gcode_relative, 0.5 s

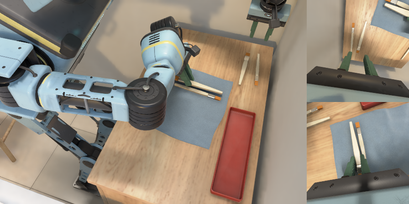R 469 64 28, 46 -7 -88, -14 -99 1, 16. L 663 198 163, 1 14 -99, -100 8 0, 36. Base. Camera 537 -609 771, -17 58 -79, 96 27 -1

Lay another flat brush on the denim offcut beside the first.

T1 G91 G1 X3.2 Y-3.2 Z-4.9 A0.6 B-0.3 C0.0 S30.8
